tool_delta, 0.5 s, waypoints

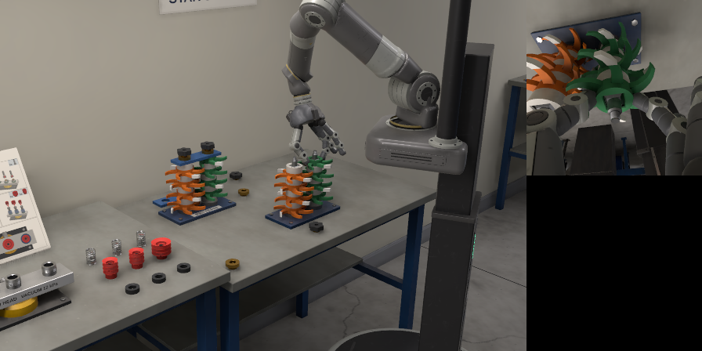R 171 713 2080, 21 95 -23, 85 -6 53, 44, tips 0 -34 176, 30 107 171, 0 33 178, -30 94 176. Base. Camera 903, 0 35 94, 100 -1 0

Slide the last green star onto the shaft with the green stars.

R500500500500500500489t500498500i500501499m500501499r500500500 B500500500
